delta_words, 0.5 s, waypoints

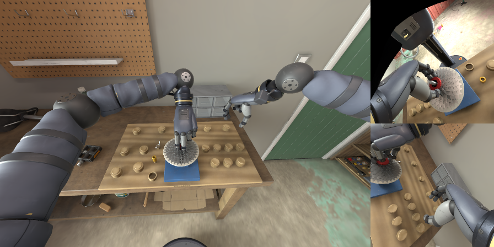R 195 315 381, 1 100 0, -62 1 79, 47, tips 15 15 124, 24 78 125, 7 78 125, -10 41 66, -21 39 59. L -16 359 306, 2 100 -1, -3 1 100, 33, tips 16 -21 124, 24 -69 125, 6 -69 126, -10 -43 56, -22 -42 51. Base. Camera 541, 0 66 75, 100 0 0

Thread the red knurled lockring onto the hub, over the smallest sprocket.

R right 0 close 1t500500500i500500500m500500500r500500500l500500499 L left 1 up 1 cw 23 tipleft 1 close 15t500488498i499506499m501507498r500500500l500500500 B500500500
